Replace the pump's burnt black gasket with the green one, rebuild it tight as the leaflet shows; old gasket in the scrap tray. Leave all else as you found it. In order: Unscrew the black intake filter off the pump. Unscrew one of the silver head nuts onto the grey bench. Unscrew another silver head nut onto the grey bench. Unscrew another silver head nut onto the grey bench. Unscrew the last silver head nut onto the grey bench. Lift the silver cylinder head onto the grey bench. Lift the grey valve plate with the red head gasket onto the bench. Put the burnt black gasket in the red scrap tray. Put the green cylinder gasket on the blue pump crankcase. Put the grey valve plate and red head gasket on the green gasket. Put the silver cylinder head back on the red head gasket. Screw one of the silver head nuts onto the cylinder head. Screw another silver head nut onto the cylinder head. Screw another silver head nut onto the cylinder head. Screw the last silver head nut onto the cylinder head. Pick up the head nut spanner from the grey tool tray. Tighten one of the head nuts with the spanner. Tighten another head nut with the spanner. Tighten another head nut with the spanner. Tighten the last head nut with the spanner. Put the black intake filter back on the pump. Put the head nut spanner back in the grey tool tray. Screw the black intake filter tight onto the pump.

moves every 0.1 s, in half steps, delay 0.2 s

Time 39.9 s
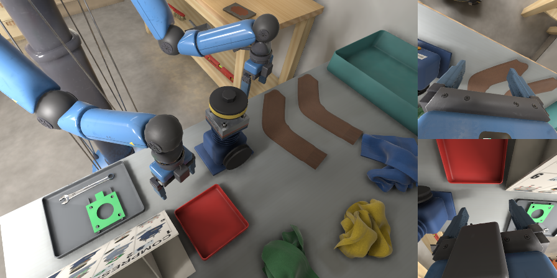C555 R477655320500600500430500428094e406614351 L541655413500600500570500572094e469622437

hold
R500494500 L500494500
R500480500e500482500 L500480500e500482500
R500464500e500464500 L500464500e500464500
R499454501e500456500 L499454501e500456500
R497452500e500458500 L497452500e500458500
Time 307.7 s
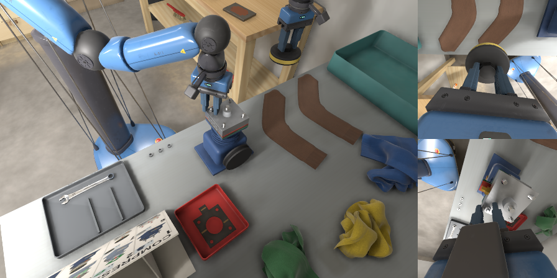C555 R502631366499600500599501485023e427594384 L567624429500600500407500463036e494577461

R499498498500384500500
R500500500502386499500
R500500500502400499500
R498498501499420498477
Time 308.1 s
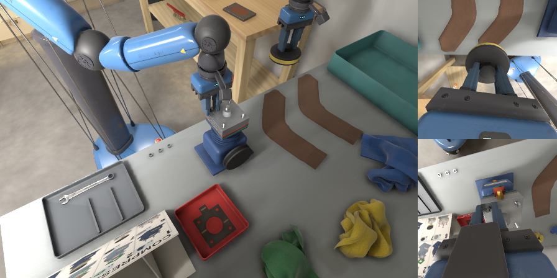C555 R502631366500600500574500567023e427594384 L567624429500600500407500463036e494577461

R498498501499454498500
hold
R499500498
hold
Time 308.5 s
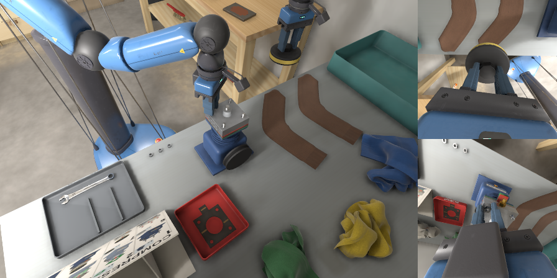C555 R502631366500600500543500590013e427594384 L567624429500600500407500463036e494577461

hold
R499500498500508500500
R499500498500548500500
R499500498500592500500
R499500498500610500500
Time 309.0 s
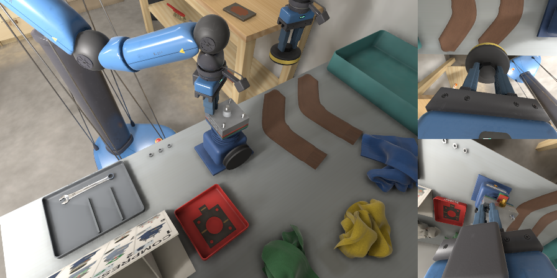C555 R502631366500600500550500586012e427594384 L567624429500600500407500463036e494577461

R499500498500614500500
R499500498500614500500
R499500498500612500500
R497500499501614502500
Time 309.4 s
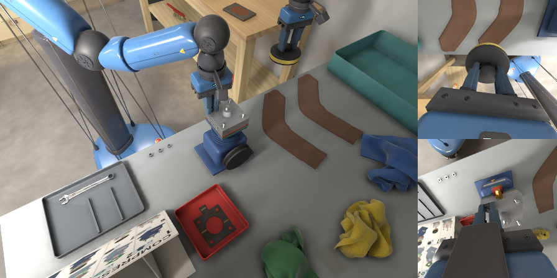C555 R502631366500600500598500521012e427594384 L567624429500600500407500463036e494577461

R497500499501614502500
R496500498500614500500
R496500498498614501500
R496500498499614503500
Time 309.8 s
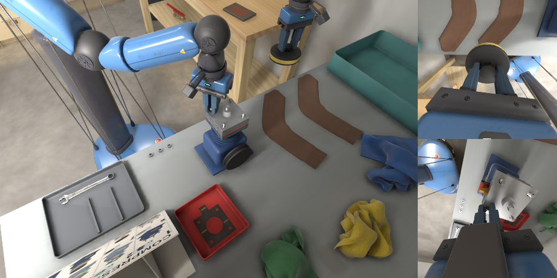C555 R502631366500600500579500439012e427594384 L567624429500600500407500463036e494577461

R496500498501614502500
R496500501500614500500
R496500501500614500500
R496500501500614500500
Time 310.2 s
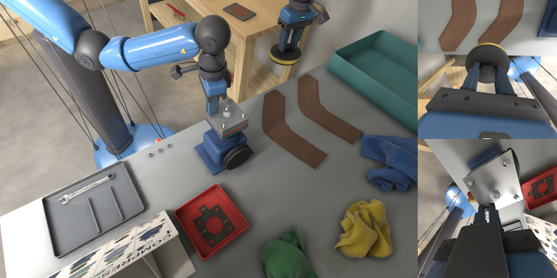C555 R502631366500600500503500400012e427594384 L567624429500600500407500463036e494577461

R496500501501614502500
R496500501501612502500
R496500501500612500500
R496500501500614500500
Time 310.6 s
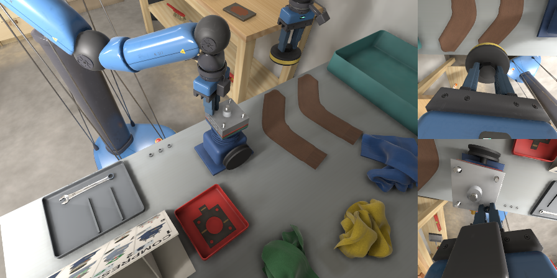C555 R502631365500600500426500433012e427594384 L567624429500600500407500463036e494577461

R497500502500614500500
R497500502500614500500
R497500502500612500500
R498500501500612500500
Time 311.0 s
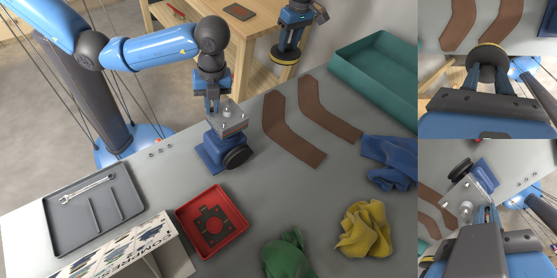C555 R502631365500600500401500514012e427594384 L567624429500600500407500463036e494577461

R498500501500606500500
R498500501500566500500
hold
hold
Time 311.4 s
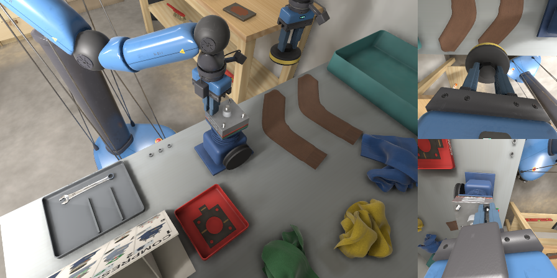C555 R502631365500600500441500581012e427594384 L567624429500600500407500463036e494577461

hold
R498500501500500500511
hold
hold
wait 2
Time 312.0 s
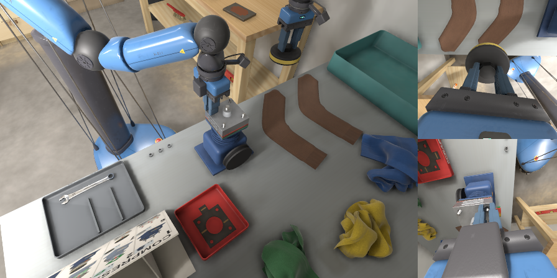C555 R502631365500600500444500583012e427594384 L567624429500600500407500463036e494577461

hold
R500500500500474500500
R500500500500426500500
R500498500500394500500
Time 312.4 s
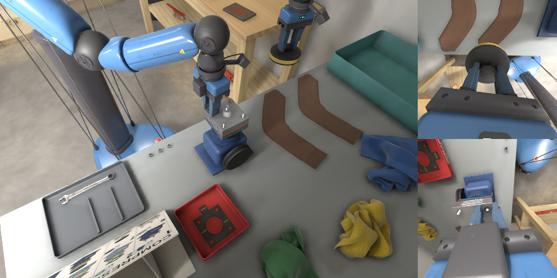C555 R502632366500600500437500578023e427594384 L567624429500600500407500463036e494577461

R500498500500384500500
R500498500500384500500
R498498501500384500500
R498500501500384500500
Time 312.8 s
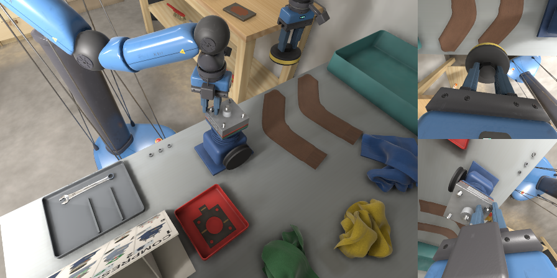C555 R502631366500600500400500504023e427594384 L567624429500600500407500463036e494577461

R498500501501384502500
R499500498501384502500
R499498498500384500500
R500498500500384500500
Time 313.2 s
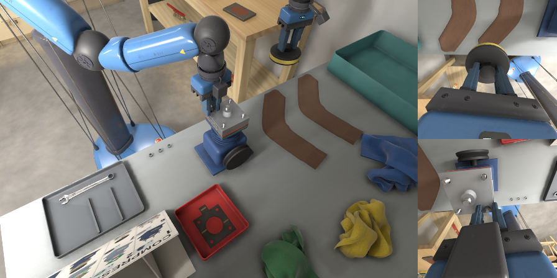C555 R502632366500600500435500424023e427594384 L567624429500600500407500463036e494577461

R498500501500384500500
R498500501500382500500
R500498500500384500500
R500498500500384500500
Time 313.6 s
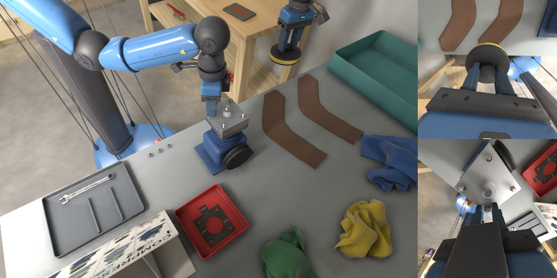C555 R501632366500600500519500402023e427594384 L567624429500600500407500463036e494577461

R500500500500384500500
R498500501500384500500
R498498501500384500500
R498498501500384500500
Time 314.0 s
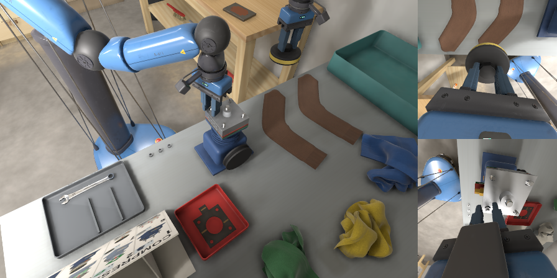C555 R502632366500600500588500453023e427594384 L567624429500600500407500463036e494577461

R500498500500384500500
R500500500500384500500
R500500500502384499500
R498500501502392499500
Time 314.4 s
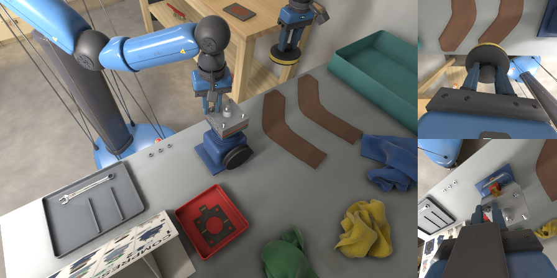C555 R502631366500600500592501540023e427594384 L567624429500600500407500463036e494577461

R497498499500408500500
R500498500500436500477
R500500500500472500500
hold
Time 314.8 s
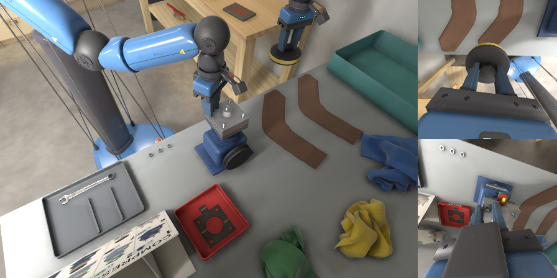C555 R502631366500600500546500589023e427594384 L567624429500600500407500463036e494577461

hold
hold
hold
hold
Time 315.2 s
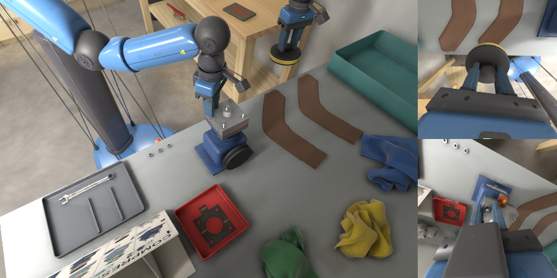C555 R502632365500600500544500590019e427594384 L567624429500600500407500463036e494577461

hold
R499498498500526500500
R499498498500572500500
R499498498500602500500
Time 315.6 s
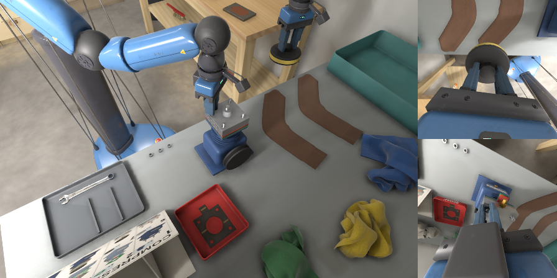C555 R502632366500600500551500586012e427594384 L567624429500600500407500463036e494577461

R499498498500610500500
R499498498498612501500
R497498499498612501500
R497498499498612501500
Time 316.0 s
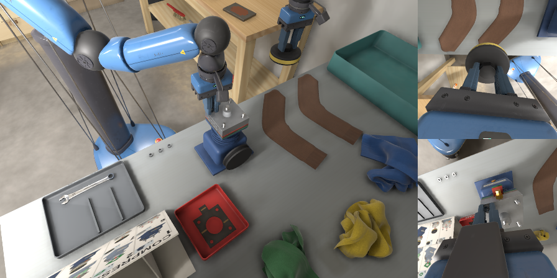C555 R502632366500600501598500522012e427594384 L567624429500600500407500463036e494577461

R497498499500612500500
R497498499500612500500
R497498499498612501500
R497498499498612501500
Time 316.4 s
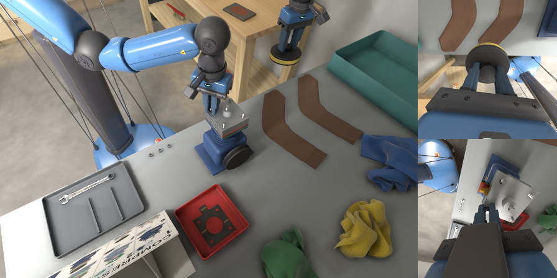C555 R502632366500600501580500440012e427594384 L567624429500600500407500463036e494577461

R497498499500610500500
R497498499500610500500
R497498499500612500500
R496498501500612500500
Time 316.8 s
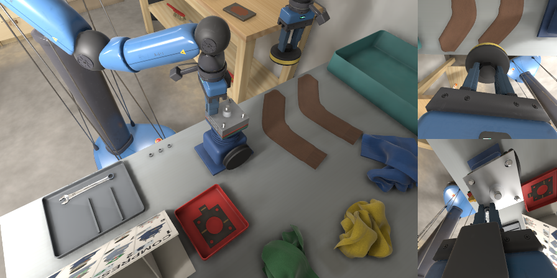C555 R502632366500600500507500400012e427594384 L567624429500600500407500463036e494577461

R496498501500612500500
R496498501500612500500
R496498501500612500500
R496498501500612500500
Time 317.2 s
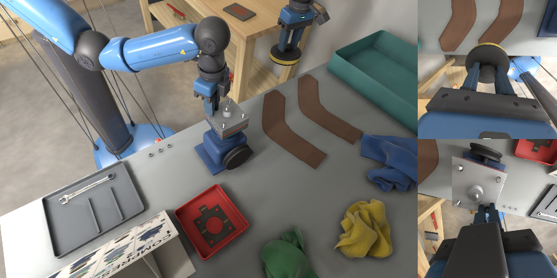C555 R502632365500600500429500430012e427594384 L567624429500600500407500463036e494577461

R496498501500610500500
R497498502500612500500
R498498501500612500500
R498498501500612500500
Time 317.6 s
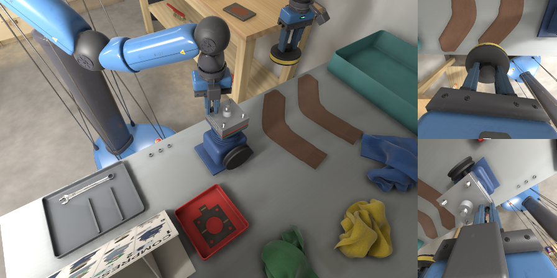C555 R502632365500600500400500508012e427594384 L567624429500600500407500463036e494577461

R498498501500612500500
R498498501500586500500
R498498501500540500500
hold
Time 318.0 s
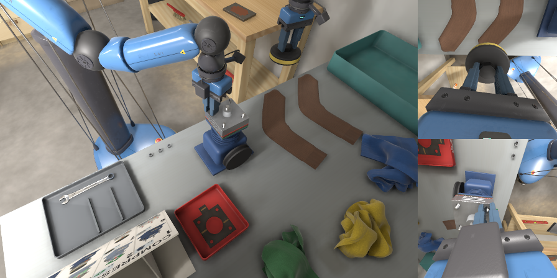C555 R502632366500600500434500576013e427594384 L567624429500600500407500463036e494577461

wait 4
R497498502
hold
hold
R497498502500502500513
hold
hold
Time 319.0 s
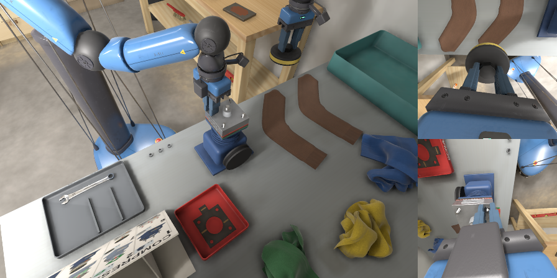C555 R502632366500600500438500578013e427594384 L567624429500600500407500463036e494577461

hold
hold
hold
hold
